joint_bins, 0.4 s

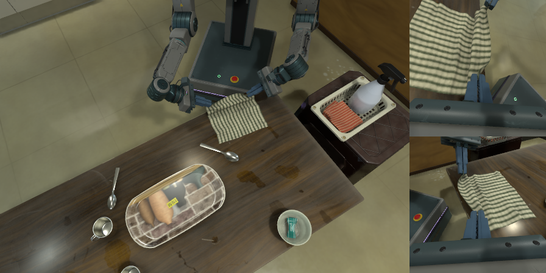R joints 26 -8 70 51 -107 -98, 572 2 565, -28 79 -54, 93 37 6, 1. L joints -3 10 111 50 -87 -36, 467 157 545, 23 -65 -72, -75 -59 30, 2. Torso joints 514. Camera 1104 171 1418, -41 -15 -90, -28 96 -3

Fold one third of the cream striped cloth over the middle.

121 131 136 132 129 133 0 121 122 134 118 133 110 7 128
